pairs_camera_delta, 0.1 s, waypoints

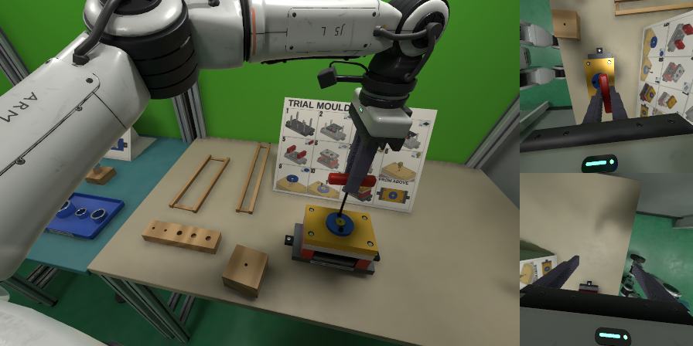R 470 107 308, 0 77 64, -22 63 -75, 128. L 184 18 426, 1 77 64, 12 -64 76, 17. Base. Camera 503, 0 -77 -64

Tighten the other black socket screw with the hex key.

R: position x=-1 y=+0 z=+0 | L: position x=-1 y=+1 z=+1 rotation rx=-0.2 ry=+0.5 rz=+0.8 grip=-17 | base forward=+1 left=+0 turn_left=+0.0
